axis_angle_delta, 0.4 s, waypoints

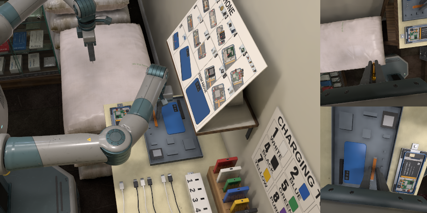R 695 12 21, 0 0 -100, -100 1 0, 17. L 470 292 141, 0 0 -100, 0 -100 0, 10. Base. Camera 474 -846 1219, 17 59 -79, 98 -21 5

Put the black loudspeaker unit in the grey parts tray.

right position: -1.9 -0.9 2.2; rotation: -1.00 -0.02 0.01 1.6; gripper: 4.4
left position: 0.0 0.0 0.0; gripper: 0.0
base: 0.0 0.0 0.0
